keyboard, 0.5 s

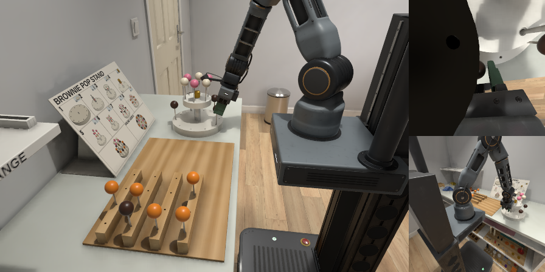R 56 437 962, -32 95 1, 17 4 99, 42. Base. Camera 539, -1 50 86, 100 1 0

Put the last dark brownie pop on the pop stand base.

> a1 r14 w1 i3 l1
